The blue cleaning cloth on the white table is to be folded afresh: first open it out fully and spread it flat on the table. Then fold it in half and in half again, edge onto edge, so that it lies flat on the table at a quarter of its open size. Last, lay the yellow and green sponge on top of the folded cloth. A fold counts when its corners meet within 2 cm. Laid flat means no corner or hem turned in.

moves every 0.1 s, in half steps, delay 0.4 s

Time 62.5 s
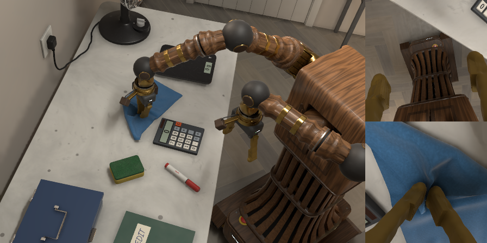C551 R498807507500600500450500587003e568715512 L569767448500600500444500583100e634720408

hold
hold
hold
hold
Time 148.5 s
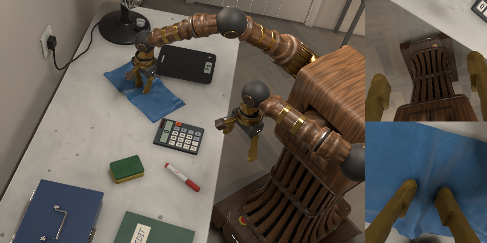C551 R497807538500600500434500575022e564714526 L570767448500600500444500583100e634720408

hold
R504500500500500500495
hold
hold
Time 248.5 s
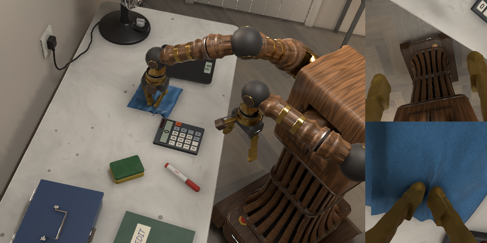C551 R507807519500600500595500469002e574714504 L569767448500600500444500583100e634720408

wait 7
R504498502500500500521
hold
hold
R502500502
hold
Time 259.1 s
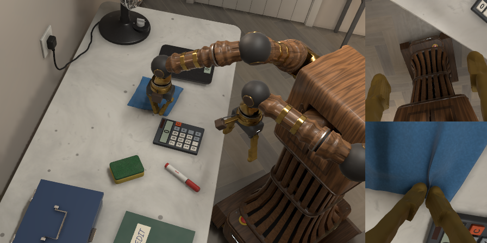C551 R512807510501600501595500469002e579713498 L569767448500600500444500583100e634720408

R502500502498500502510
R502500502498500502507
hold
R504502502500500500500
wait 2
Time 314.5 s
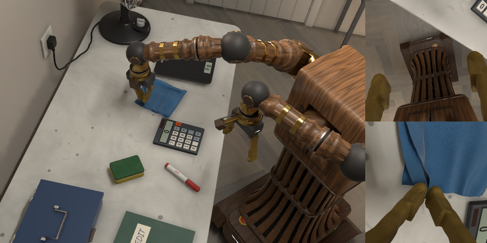C551 R498799518509600502587493452001e567720507 L569767448500600500444500583100e634720408

R490522507
R496518504
R500514502
R504510502
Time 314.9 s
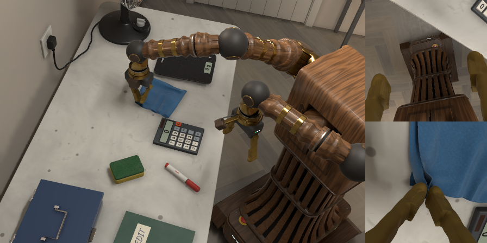C551 R495803519507600497590493456001e564722510 L569767448500600500444500583100e634720408

hold
R504502502
hold
hold
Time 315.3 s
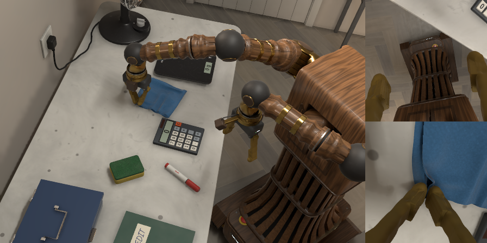C551 R494806519507600497590493456001e563724511 L569767448500600500444500583100e634720408

hold
R506500502
R508500500
R510500499
R510500499
hold
R506502502
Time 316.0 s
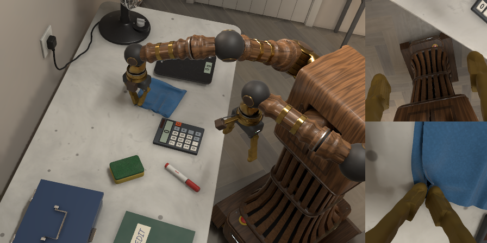C551 R494807519507600497590493456001e563724511 L569767448500600500444500583100e634720408

hold
R504502502
hold
R504502502
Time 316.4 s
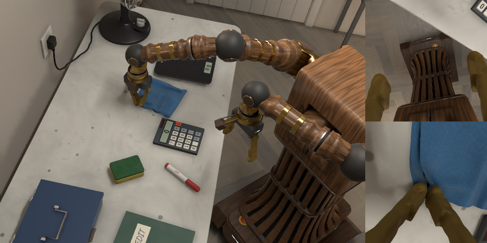C551 R495807519507600497590493456001e564723510 L569767448500600500444500583100e634720408

hold
hold
R506502500
R508502500500500500513
hold
R508500500
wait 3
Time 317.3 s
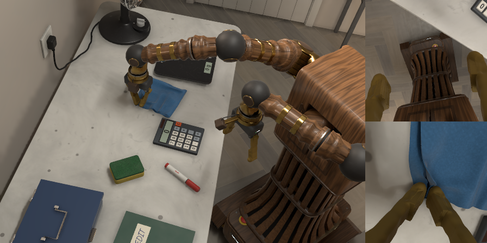C551 R495807519507600497590493456013e564723510 L569767448500600500444500583100e634720408

R506498502
R504494502
R500490502
R496488504
R490488507
R488488509500500500516
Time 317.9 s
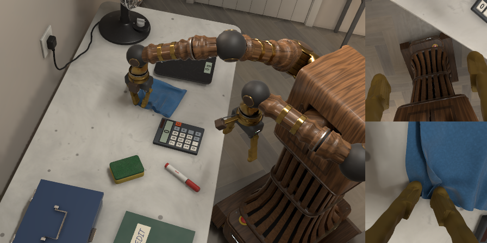C551 R496807519507600497590493456014e564723510 L569767448500600500444500583100e634720408

R486480509
R486472509500500500540
R488460509500500502535
R492454506
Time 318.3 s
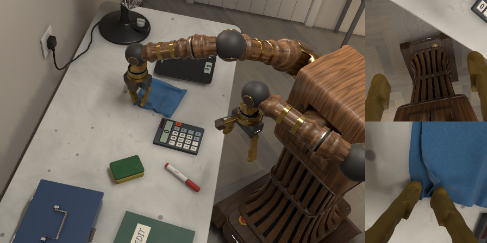C551 R494805519507600497590493456014e563723511 L569767448500600500444500583100e634720408

R496464506
R500478504
hold
hold
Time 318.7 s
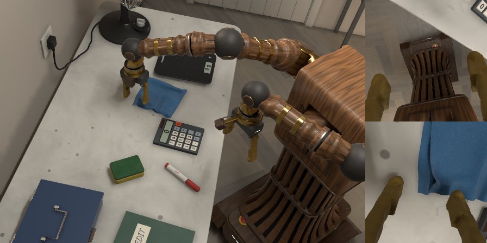C551 R491799520506600498590493456059e563723513 L569767448500600500444500583100e634720408

hold
hold
R523498525500498502488
R545498550500494504476
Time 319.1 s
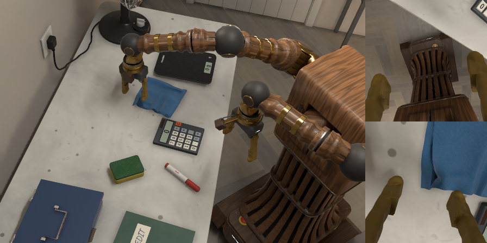C551 R491797521506600498590493456059e563722514 L569767448500600500444500583100e634720408

R562498573502492508500e518472495
R566498579502490508481e522468499
R568502581504490508500
R566508581504492506496
R566520579504494504500
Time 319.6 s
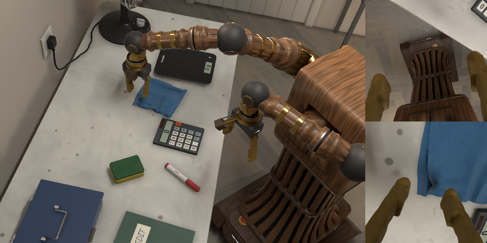C551 R496797527504600498591495458035e566717514 L569767448500600500444500583100e634720408

R562530571
R545528550
hold
hold
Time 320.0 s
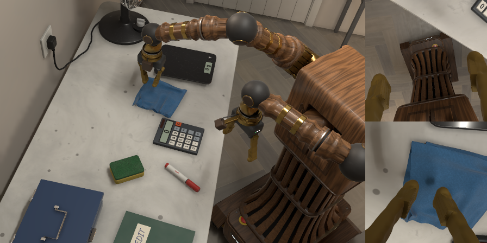C551 R506799539500600500593499463021e571709516 L569767448500600500444500583100e634720408

hold
R504498502500500500500
hold
R502504500
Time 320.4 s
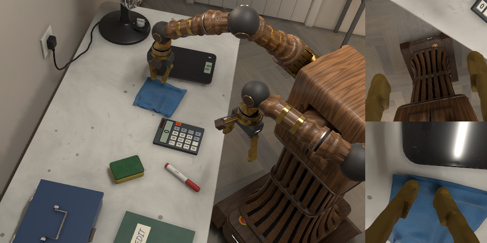C551 R511803545500600500593500463021e572707519 L569767448500600500444500583100e634720408

R502512500
R504520500
R504522500
R504520500
R502514502
R502510502
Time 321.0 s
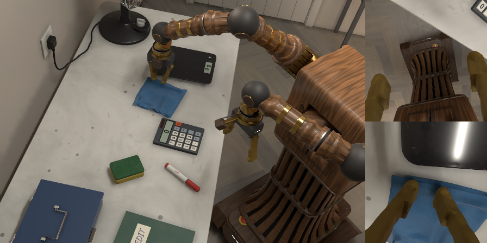C551 R511804545500600500593500463021e571708519 L569767448500600500444500583100e634720408

hold
hold
hold
R504502502500500500494
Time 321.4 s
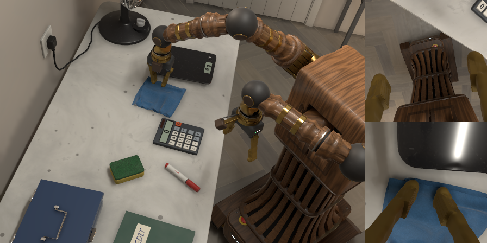C551 R511807545500600500593500463021e570709519 L569767448500600500444500583100e634720408

R506502500500500500490
R508502500
R510500499
hold
hold
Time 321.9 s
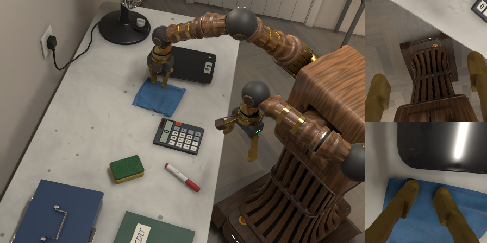C551 R511807545500600500593500463016e570709519 L569767448500600500444500583100e634720408

hold
hold
hold
R506500500500500500506
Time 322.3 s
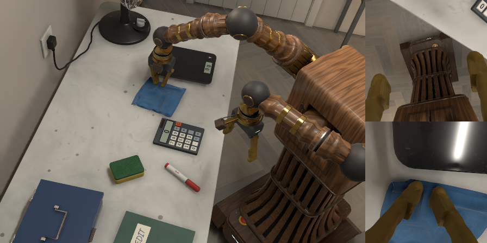C551 R512807545500600500593500463011e571708518 L569767448500600500444500583100e634720408

R508500500500500500511
R510500497
R512500497
hold
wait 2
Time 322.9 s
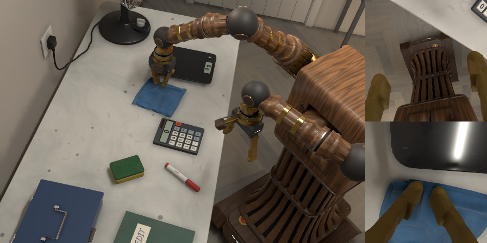C551 R513807544500600500593500463011e571708518 L569767448500600500444500583100e634720408

R502490502
R500476500
R489464489
R475458473500500500504
R455464452500502500500
